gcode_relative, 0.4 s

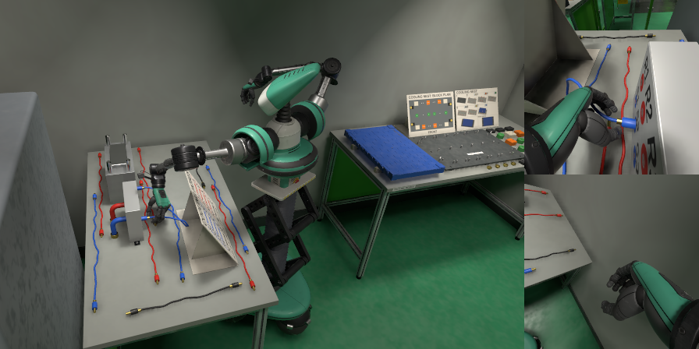R 415 -201 1204, 0 0 -100, 100 0 0, 28, tips 15 25 124, 21 68 125, 4 68 126, -12 69 122, -28 71 109. L 286 559 906, 14 47 -87, 99 -3 15, 29, tips 15 -25 124, 24 -68 126, 6 -69 126, -10 -40 64, -21 -39 59. Base. Camera -908 1312 2093, 51 -65 -56, -75 -65 8

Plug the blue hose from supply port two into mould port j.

T1 G91 G1 X0.0 Y0.0 Z0.0 A0.0 B0.0 C0.0 S27.7
T2 G91 G1 X-4.1 Y-5.6 Z27.0 A0.0 B0.0 C0.0 S28.0
T2 M100 (middle) 0.1 1.3 -0.1
